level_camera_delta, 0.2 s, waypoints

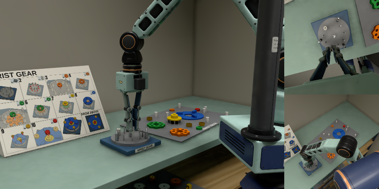R -33 296 959, 0 100 0, 78 0 63, 13. Base. Camera 386, 0 19 98, 100 0 0

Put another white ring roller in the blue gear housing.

R501502501500500500497 B500500500
